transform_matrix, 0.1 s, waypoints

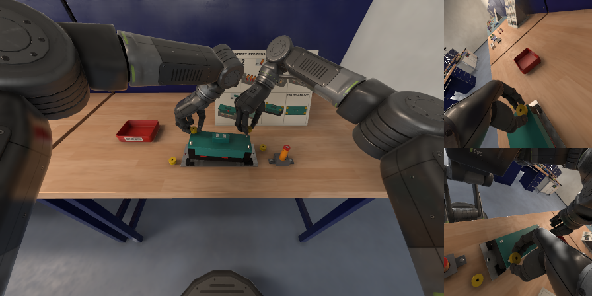R 563 -88 106, 0 0 -100, -58 81 0, 18, tips 13 27 124, 24 61 125, 7 60 125, -10 43 56, -22 42 51. L 562 99 105, 0 1 -100, -5 -100 -1, 17, tips 17 -27 125, 24 -60 126, 6 -58 125, -10 -43 56, -22 -41 51. Base. Head 0 36. Camera 167 -1 413, 70 0 -71, 0 -100 0
right matrix: -0.814 -0.580 -0.001 0.563 -0.580 0.814 0.003 -0.088 -0.001 0.003 -1.000 0.106; gripper: 0.018; thumb: 0.013 0.027 0.124; index: 0.024 0.061 0.125; middle: 0.007 0.060 0.125; ring: -0.010 0.043 0.056; little: -0.022 0.042 0.051
left matrix: 0.999 -0.045 0.000 0.562 -0.045 -0.999 0.010 0.099 -0.001 -0.010 -1.000 0.105; gripper: 0.017; thumb: 0.017 -0.027 0.125; index: 0.024 -0.060 0.126; middle: 0.006 -0.058 0.125; ring: -0.010 -0.043 0.056; little: -0.022 -0.041 0.051
base: 0.000 0.000 0.000
head: 0.002 0.621

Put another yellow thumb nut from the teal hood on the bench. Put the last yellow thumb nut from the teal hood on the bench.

right matrix: -0.814 -0.581 0.000 0.564 -0.581 0.814 -0.003 -0.087 0.002 -0.002 -1.000 0.105; gripper: 0.002; thumb: 0.014 0.042 0.121; index: 0.022 0.054 0.123; middle: 0.006 0.051 0.122; little: -0.021 0.041 0.051
left matrix: 0.999 -0.046 0.002 0.562 -0.046 -0.999 0.012 0.099 0.001 -0.012 -1.000 0.107; gripper: 0.002; thumb: 0.018 -0.051 0.118; index: 0.021 -0.045 0.120; middle: 0.006 -0.053 0.123; ring: -0.011 -0.042 0.056; little: -0.021 -0.041 0.051
base: 0.001 0.001 0.000
head: 0.013 0.613
